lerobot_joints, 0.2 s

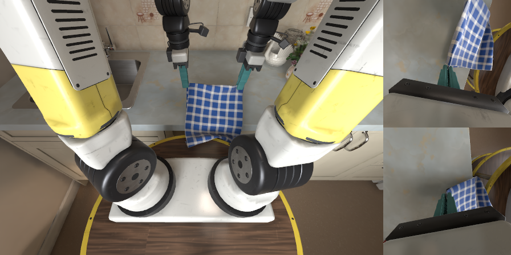R joints -12 5 -16 126 -5 49 89, 441 -189 1018, 0 7 -100, -100 0 0, 5. L joints -38 11 -19 123 0 49 -71, 443 25 1024, -1 -9 -100, -100 0 1, 3. Head 0 52. Camera -62 0 1394, 61 0 -79, 0 -100 0
{"right_j1.pos": -11.7, "right_j2.pos": 4.9, "right_j3.pos": -16.0, "right_j4.pos": 126.0, "right_j5.pos": -4.9, "right_j6.pos": 49.1, "right_j7.pos": 88.7, "right_grip.pos": 4, "left_j1.pos": -38.0, "left_j2.pos": 10.5, "left_j3.pos": -19.5, "left_j4.pos": 122.9, "left_j5.pos": 0.0, "left_j6.pos": 48.8, "left_j7.pos": -71.3, "left_grip.pos": 2, "pan.pos": 0.1, "tilt.pos": 52.0}

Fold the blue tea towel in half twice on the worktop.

{"right_j1.pos": -10.5, "right_j2.pos": 12.3, "right_j3.pos": -15.9, "right_j4.pos": 120.2, "right_j5.pos": -2.3, "right_j6.pos": 47.2, "right_j7.pos": 86.4, "right_grip.pos": 2, "left_j1.pos": -35.2, "left_j2.pos": 17.4, "left_j3.pos": -20.1, "left_j4.pos": 117.4, "left_j5.pos": 3.1, "left_j6.pos": 47.2, "left_j7.pos": -76.4, "left_grip.pos": 1, "pan.pos": 0.1, "tilt.pos": 52.0}
